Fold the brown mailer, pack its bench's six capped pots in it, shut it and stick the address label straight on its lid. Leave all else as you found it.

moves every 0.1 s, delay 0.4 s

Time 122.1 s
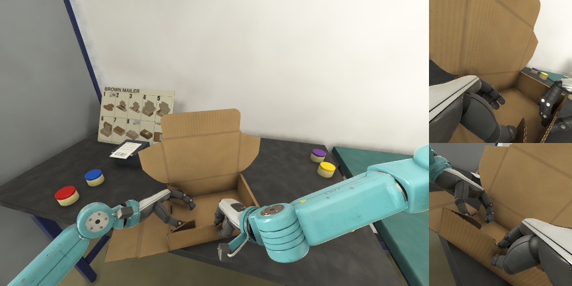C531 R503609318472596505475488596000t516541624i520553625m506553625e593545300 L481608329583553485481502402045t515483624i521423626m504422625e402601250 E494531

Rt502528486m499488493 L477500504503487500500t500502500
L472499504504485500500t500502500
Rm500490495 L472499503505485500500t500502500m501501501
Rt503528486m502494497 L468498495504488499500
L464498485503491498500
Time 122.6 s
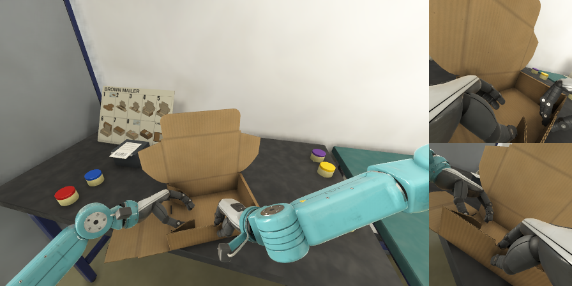C531 R503609318472596505475488596000t516541624i520553625m506553625e593545299 L479608329584553487483503401045t516483624i521423626m504422625e401601249 E494531

Rm502492496 L463498477502495498500m500500499
L465498471t500499500
Rm501490495 L466498469500500499500
L468498471500500498500
L480499483
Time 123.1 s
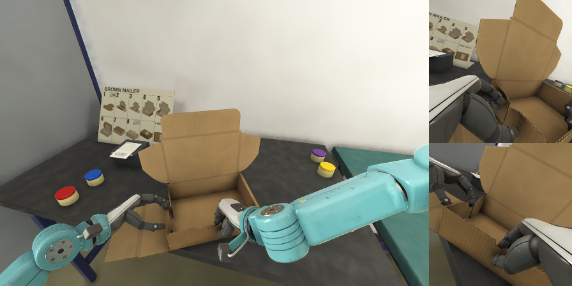C531 R503609318472596505475488596000t515541623i520553625m503553625e593545300 L461607327585552513508511401047t515485624i521423626m505423626e393601234 E494531

hold
L500500501
hold
L501501497500500499500t500503500i500497500m499497500
L504506482502500495500t500508500i500491500m499491500e504503479
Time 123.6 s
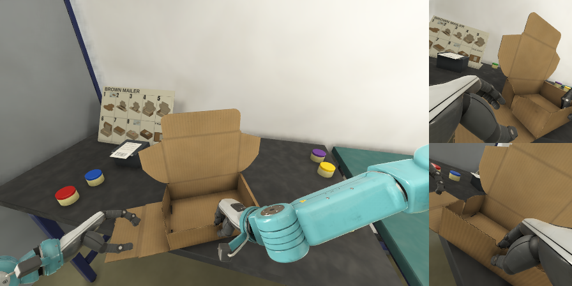C531 R503609318472596505475488596000t515541623i520553625m504553625e593545300 L446606314586550514509511401046t515484624i521423626m505423625e380590217 E494531

L507510465505499491500t500513500i500487500m500487500e510507459
L509512456506499489500e523515447
L509513456507498489500
L509518462508498488500
L509526468508498487500
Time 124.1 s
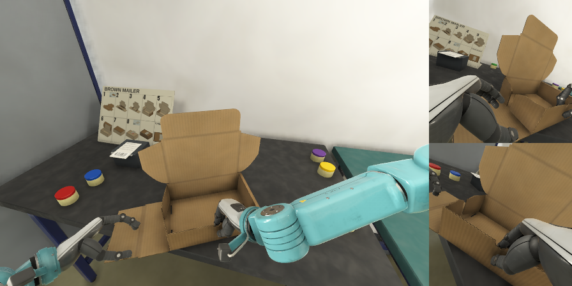C531 R503609318472596505475488596000t515541623i520553625m503553625e593545299 L447607311587547514509512401053t515487624i521419626m504419625e380590213 E494531

L509534480507498487500
L508539491507498489500
L504535508504500493500
L500526521
L496510528500500500500
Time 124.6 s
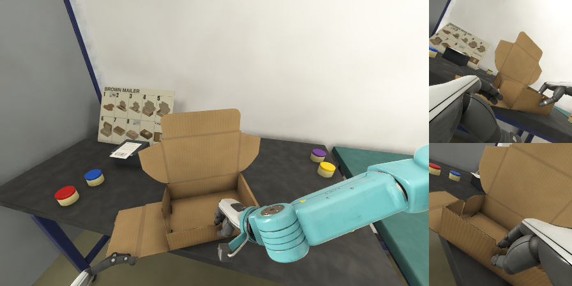C531 R503609318472596505475488596000t515541623i520553625m503553625e593545300 L452617289595523523518523404073t515497624i521410626m504409625e404602186 E494531

L496495527
L497483518
Rt502527486 L499476508500501501500
L501474505505503505500e483495505
L504475507511506509500
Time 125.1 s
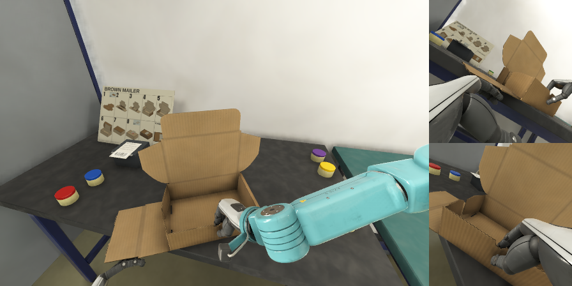C531 R503609318472596505475488596000t515541623i520553625m503553625e593545299 L453628296596513525522526406073t515497624i521410626m504409625e420612193 E494531

L505479509514507510500
L506484509515507511500i502497499
L507488509514507511500
L507489509514507510500i502496499
L507492510514507510500
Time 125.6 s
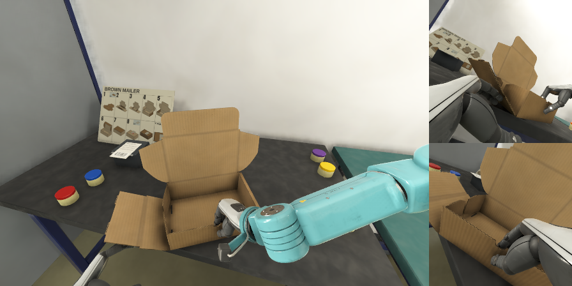C531 R503609318472596505475488596000t515541623i520553625m503553625e593545300 L453617301596519521513537408072t515497624i520411626m504409625e413612198 E494531

L507494510514507511500i501496500
L507495511514508511500
L507495511513508511500
L505494510513507511500i500497500
L502492510514507511500
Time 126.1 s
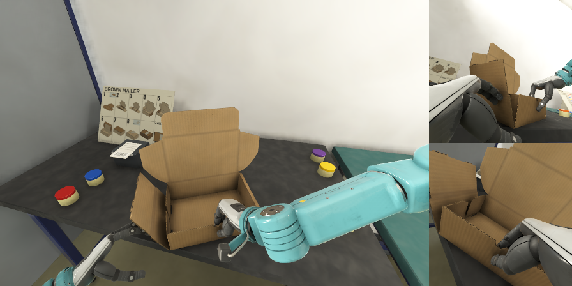C531 R503609318472596505475488596000t515541623i520553625m503553625e593545300 L457612306593533516492560421073t515497624i522410625m504409625e410613209 E494531

L499488510514507511500
L497485510513507511500
L496485509513507511500
L496486510513507510500i500499500
L498486511513507510500
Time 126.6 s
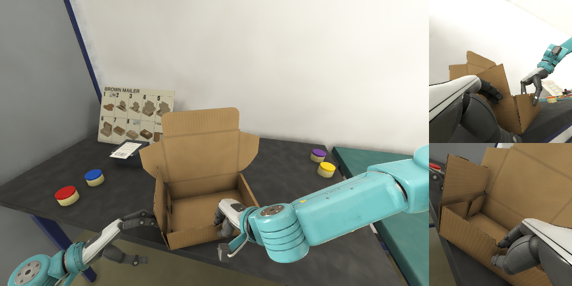C531 R503609318472596505475488596000t515541623i520553625m503553625e593545300 L459608311587548514468574441074t515497624i521409625m504409625e408613221 E494531

L500486513513507510500
Rt501527487 L500487514513507510500i500499500
L502488515512507510500
L508491518508506508500
L514496520503506506500
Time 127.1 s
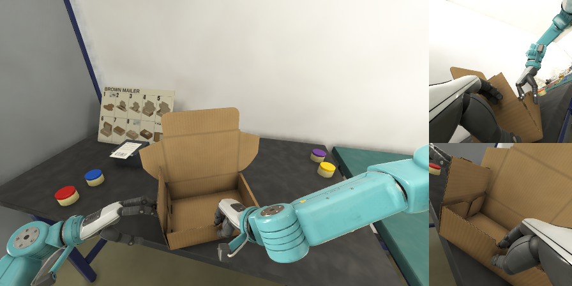C531 R503609318472596505475488596000t515541623i520553625m503553625e593545300 L457601317578561516447577466074t515497624i521409625m504409625e403608234 E494531

L517501521500504505500i499500500
L517505521499502506500i499500500
L516509520498500506500
L513512518498500506500
L511513516499500506500
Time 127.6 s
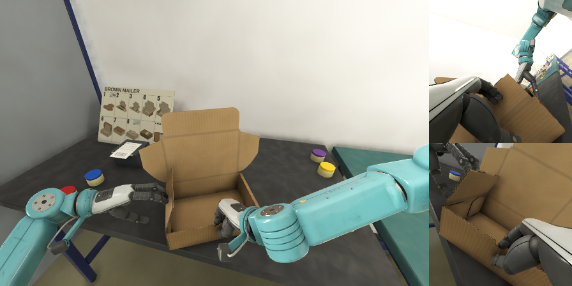C531 R503609318472596505475488596000t515541623i520553625m503553625e593545300 L460597326570569517433572484074t515497624i522409625m504409625e403603249 E494531

L509513514499499506500m499500501
L505509509499499504500i500501500
hold
hold
Lm499502500
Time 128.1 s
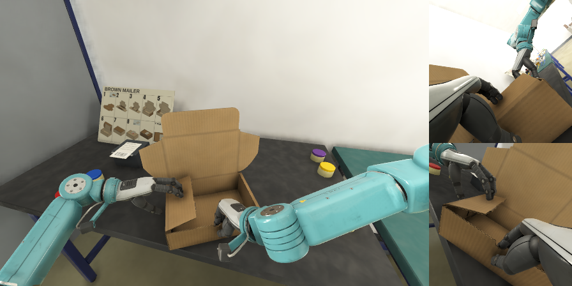C531 R503609318472596505475488596000t515541623i520553625m503553625e593545300 L467602335563576514426565484074t515497624i521409625m505409625e408599260 E494531

R501505500t501520491i500485493m501492496 L501501501t500497500m499500500
R501504500t500507498i500495498m500497499 L503503503499500504500t500494500m500500499
R501502500t500499500i499500500m500501500 L505504504498500507500m501500500
R500500499i499501500 L504505504498500508500t500495500
R500499499t499499500i499502500m500502500 L502506503498500508500t500495500
Rt500498500i500502500m500502500 L500506503498500509500
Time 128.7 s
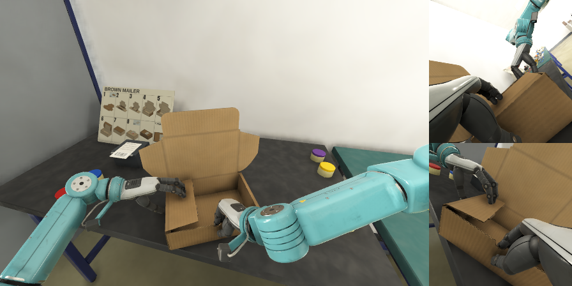C531 R503609318472596505475488596000t515541623i521553625m504553625e593545300 L468603336562578514424563483074t515497624i521409625m504408625e409598261 E494531

R499496500t500494500i500505500m500506500 L500505502498500510500t499496500
R493481499498501500500t500488500i500512499m500511499 L500504502498499511500t499496500
R485464498496501499500t500484501i500515500m500515500e486472505 L499504502497499511500
R478457498495500498500t500488500i501512500e479465506 L499503503497500511500t500497500
R474460500495497496500t500493500m501506500e474466505 L499503503498500511500t500497500
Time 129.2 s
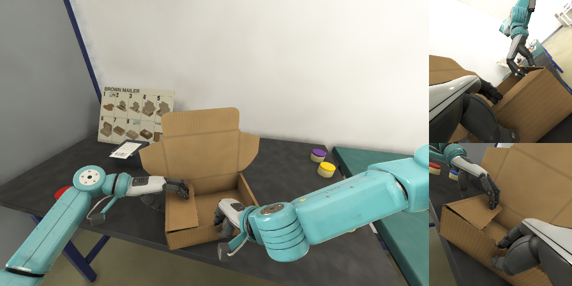C531 R503609317473596504475489596002t515539624i520556625m503556626e593545299 L469606338550586511416551482066t516489624i521409625m505408625e409595265 E494531

R469473502495492494500 L500503503498500512500
R464485502495488492500 L499502503497500512500t500498500
R462493503497487492500 L499503502497500511500t500498500
R463496504501487492500 L499503502497500511500t500498500
R471503505507491494500e465495503 L500502501497500512500t500498500
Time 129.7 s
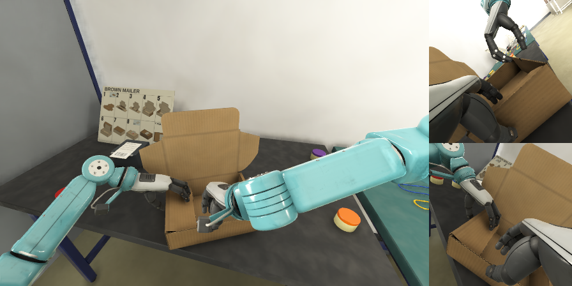C531 R496594317475597499476495597033t515523624i521572625m503571625e585532302 L468608339534594508408535480062t515485624i521409625m505408625e409590269 E494531

R480510505513496497500 L500502500498499512500t500498500
R487514505517499499500 L501502500498500511500t500498500
R490514504517500500500 L501502500498500510500
R494509502511500501500 L500502500498500509500t500498500
L499503500498500509500
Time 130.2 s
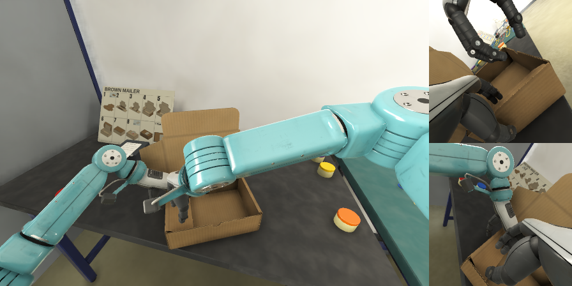C531 R477588318491599494455501589036t515521624i521573625m504572625e565526305 L467609340511599502403512479059t515482624i521409625m505408625e410585275 E494531

L499502500498500507500
L498503499498500505500t500498500
L498503499499500504500
L498503500500500504500
L498503501t500498500
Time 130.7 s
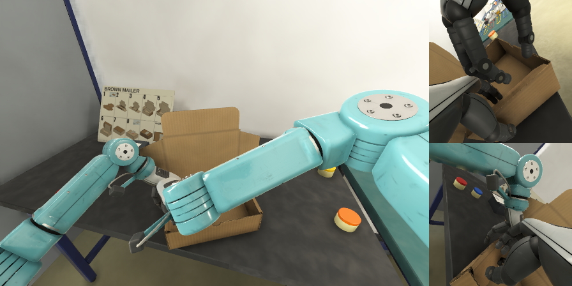C531 R472593320492598516454482587036t515521624i521573625m504572625e557528305 L466609339495600499403495478056t515480624i521409625m505408625e412580279 E494531

L497503502
hold
Lt500502500
Lt500496499i500505501m500502500
hold
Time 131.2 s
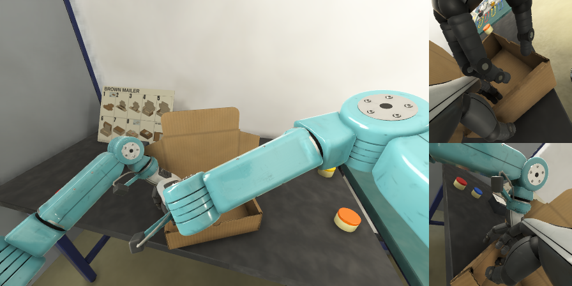C531 R472593320492598516454482587036t515521624i521573625m504572625e557528305 L465610339486599498403486478054t516477624i521409625m505408625e413579280 E494531

hold
Li500504500m500501500
Lt500495499i500505500m500502500
Lt500494499
Lt500493499i500506500m500502500
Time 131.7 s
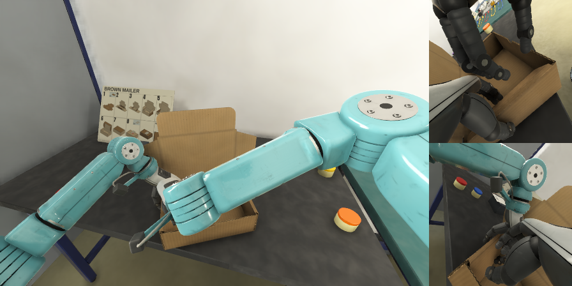C531 R472593320492598515454482587036t515521624i521573625m504572625e557528305 L464611340486599497403486478051t516476624i521411626m505409625e413579280 E494531

Lt500492498i500506500m500503500
Lt501491498i500507500
Lt501490498i500508500m500503500
Lt501490498i500509500m500504500
Lt501490497i500509499m500504499
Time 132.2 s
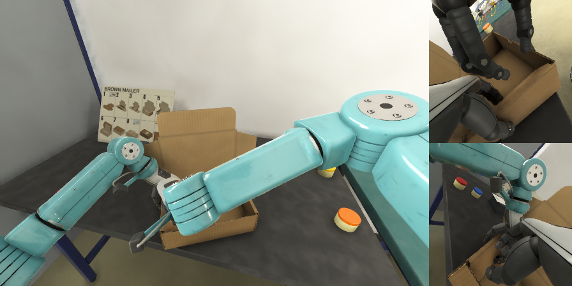C531 R472593320492598515454482587036t515521624i521573625m504572625e557528305 L464611340486599498403486478048t516474624i521412626m505411625e413579280 E494531

Lt500490497i499510499m500504499
Lt500489497i499510498m500505499
Lt501490498i500510499m500505500
Lt501490498i500510499m500504500
Lt501490497i500511499m500504500
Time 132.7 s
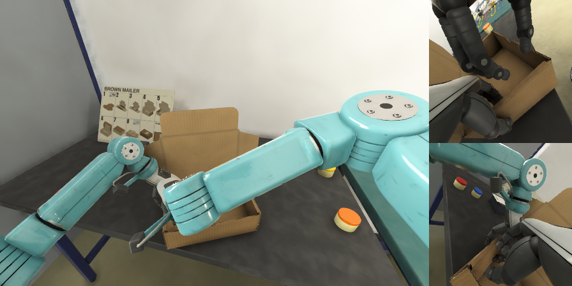C531 R472593320492598515454482587036t515521624i521573625m504572625e557528305 L464611339486599497403486478035t516467623i521418626m505416625e413579280 E494531

Lt501488496i500512498m500505499
Lt501486495i500513497m500505499
Lt501485494i500514497m500505499
Lt501484494i499514497
Lt502483493i499515497m500505499
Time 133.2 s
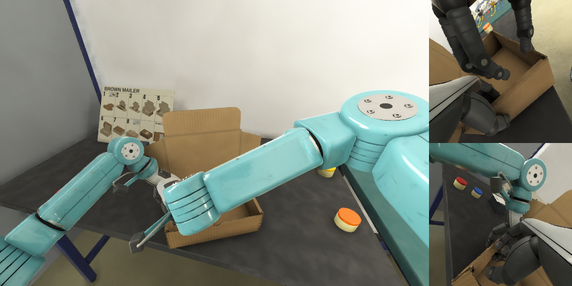C531 R472593320492598515454482587036t515521624i521573625m504572625e557528305 L464611339486599497403486478023t516461622i521424625m505422625e413579280 E494531

Lt502482493
Lt502481493i500516497m500506499
Lt502480492i500517496
Lt502479491i500519496m500507499
Lt502478490i499520495m500508498
Lt502477490i499520495m500509498
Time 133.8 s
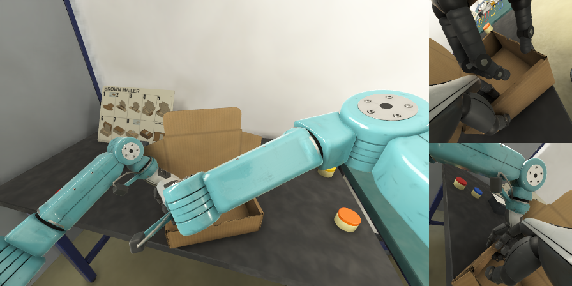C531 R472593320492598515454482587036t515521624i521573625m504572625e557528305 L464611340486599498403486478021t516460622i521425625m505424624e413579280 E494531

Lt503476489i499520495
Lt503476489i500521494m500508498
Lt503477489i500521494m500509498
Li500519494m500508498
Lt502480490i499520493
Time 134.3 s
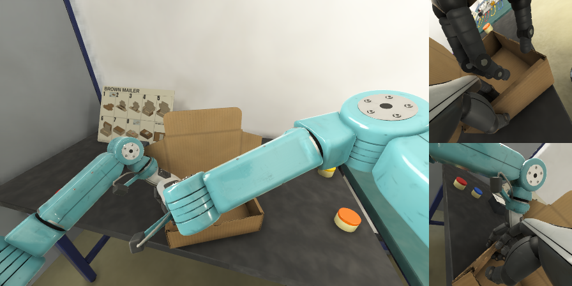C531 R472593320492598515454482587036t515521624i521573625m504572625e557528305 L464611340486599498403486478018t516459622i521427625m505426624e413579280 E494531

Lt503478489i499521493m500507498
Lt503477487i499521492m500508497
Lt503475486i500522492m500509497
hold
hold
L500499500
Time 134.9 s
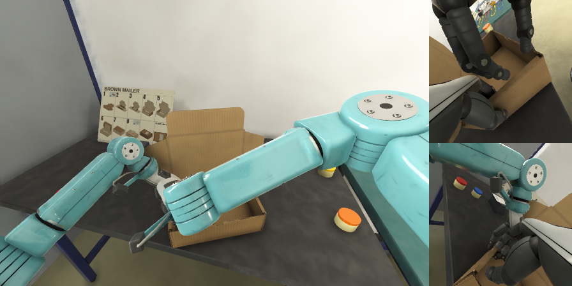C531 R472593320492598515454482587036t515521624i521573625m504572625e557528305 L464611340486599498403486478004t516452621i522433624m504432624e413579280 E494531

L500498500
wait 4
L500501500t503476487i498523491m500510496
L500502500
hold
hold
hold
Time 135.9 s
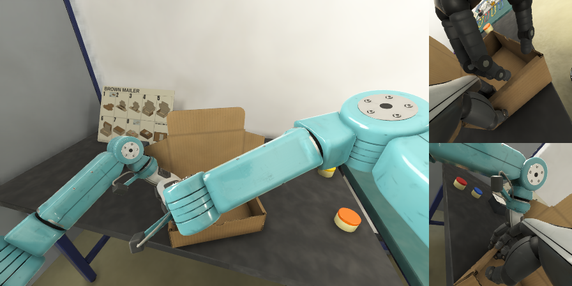C531 R472593320492598515454482587036t515521624i521573625m504572625e557528305 L464610340486599498403486478004t516452621i522433624m505432624e413579280 E494531

R505510502500502500500
R509519503500503500500
R507520502e502510502
R503516501e499507501
R501514500i500500501
hold
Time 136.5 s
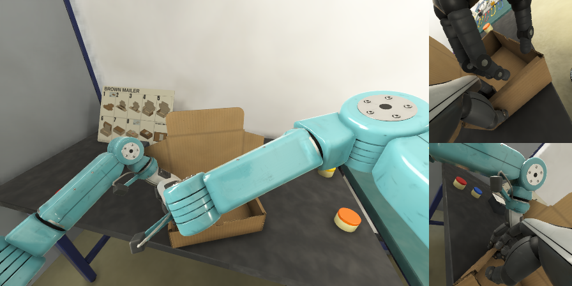C531 R473595321492598516455482588036t515521624i521573625m504572625e557529305 L464611340486599498403486478004t516452622i521434624m504432624e413579280 E494531

hold
R502513499
hold
Ri500501501
Lt502482491i499518494m500508497
